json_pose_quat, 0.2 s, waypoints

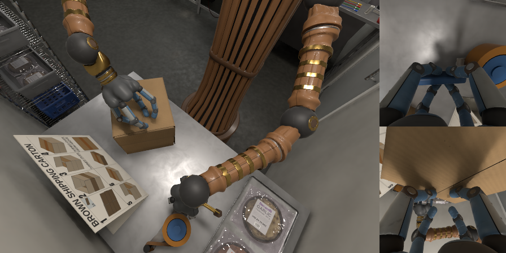R 711 -67 1121, -3 61 -79, -73 53 43, 50, tips 0 -34 178, 36 1 179, 0 36 179, -36 0 179. L 831 226 943, -1 0 -100, 67 75 -1, 25, tips 0 24 176, 20 4 174, -5 -20 175, -21 -4 175. Base. Camera 904 208 1700, -41 -18 -89, -56 82 9
{"right": {"position": [0.711, -0.067, 1.121], "rotation": [0.117, -0.382, 0.866, 0.300], "gripper": 0.050, "thumb": [0.000, -0.034, 0.178], "index": [0.036, 0.001, 0.179], "middle": [0.000, 0.036, 0.179], "ring": [-0.036, 0.000, 0.179]}, "left": {"position": [0.831, 0.226, 0.943], "rotation": [0.004, -0.356, -0.934, 0.004], "gripper": 0.025, "thumb": [0.000, 0.024, 0.176], "index": [0.020, 0.004, 0.174], "middle": [-0.005, -0.020, 0.175], "ring": [-0.021, -0.004, 0.175]}, "base": [0.000, 0.000, 0.000]}

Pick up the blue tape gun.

{"right": {"position": [0.712, -0.067, 1.109], "rotation": [0.116, -0.382, 0.865, 0.304], "gripper": 0.065, "thumb": [0.000, -0.049, 0.183], "index": [0.052, -0.009, 0.184], "ring": [-0.035, 0.000, 0.179]}, "left": {"position": [0.829, 0.224, 0.983], "rotation": [-0.002, -0.356, -0.935, 0.001], "gripper": 0.010, "thumb": [-0.001, 0.000, 0.160], "index": [-0.010, -0.012, 0.154], "middle": [0.011, 0.008, 0.156], "ring": [0.008, 0.017, 0.154]}}
